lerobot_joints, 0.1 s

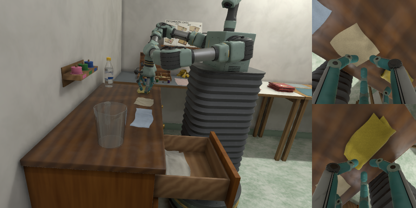R joints 105 32 -123 112 -113 79 50, 462 -177 221, 5 -8 -100, -99 -9 -4, 32, tips 0 -24 147, 21 12 146, -21 12 147. L joints 80 11 -87 94 -140 109 23, 491 -23 222, 9 -3 -100, 90 -42 9, 32, tips 0 24 146, 21 -12 147, -21 -12 147. Torso joints 395. Base. Camera 580 1136 565, -13 -93 -35, -99 11 7
{"right_j1.pos": 105.2, "right_j2.pos": 31.9, "right_j3.pos": -122.8, "right_j4.pos": 112.4, "right_j5.pos": -113.3, "right_j6.pos": 78.8, "right_j7.pos": 50.2, "right_grip.pos": 22, "right_thumb_x.pos": 0.0, "right_thumb_y.pos": -24.1, "right_thumb_z.pos": 146.6, "right_index_x.pos": 20.6, "right_index_y.pos": 12.2, "right_index_z.pos": 146.3, "right_middle_x.pos": -20.6, "right_middle_y.pos": 11.8, "right_middle_z.pos": 146.8, "left_j1.pos": 80.2, "left_j2.pos": 11.2, "left_j3.pos": -86.8, "left_j4.pos": 94.2, "left_j5.pos": -139.8, "left_j6.pos": 108.9, "left_j7.pos": 22.9, "left_grip.pos": 22, "left_thumb_x.pos": 0.0, "left_thumb_y.pos": 24.0, "left_thumb_z.pos": 146.5, "left_index_x.pos": 20.7, "left_index_y.pos": -12.0, "left_index_z.pos": 146.6, "left_middle_x.pos": -20.5, "left_middle_y.pos": -12.0, "left_middle_z.pos": 146.6, "t1.pos": 395.4, "forward.pos": 0.0, "left.pos": 0.0, "turn_left.pos": 0.0}

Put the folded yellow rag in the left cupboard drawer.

{"right_j1.pos": 105.1, "right_j2.pos": 31.5, "right_j3.pos": -122.8, "right_j4.pos": 112.1, "right_j5.pos": -113.2, "right_j6.pos": 78.9, "right_j7.pos": 50.2, "right_grip.pos": 22, "right_thumb_x.pos": 0.0, "right_thumb_y.pos": -24.7, "right_thumb_z.pos": 146.5, "right_index_x.pos": 20.7, "right_index_y.pos": 12.2, "right_index_z.pos": 146.2, "right_middle_x.pos": -21.1, "right_middle_y.pos": 11.9, "right_middle_z.pos": 147.0, "left_j1.pos": 80.1, "left_j2.pos": 11.5, "left_j3.pos": -86.7, "left_j4.pos": 94.3, "left_j5.pos": -139.7, "left_j6.pos": 108.7, "left_j7.pos": 22.8, "left_grip.pos": 22, "left_thumb_x.pos": 0.0, "left_thumb_y.pos": 24.4, "left_thumb_z.pos": 146.4, "left_index_x.pos": 20.6, "left_index_y.pos": -11.5, "left_index_z.pos": 146.6, "left_middle_x.pos": -20.6, "left_middle_y.pos": -12.1, "left_middle_z.pos": 146.6, "t1.pos": 395.4, "forward.pos": -3.5, "left.pos": -8.2, "turn_left.pos": -3.5}
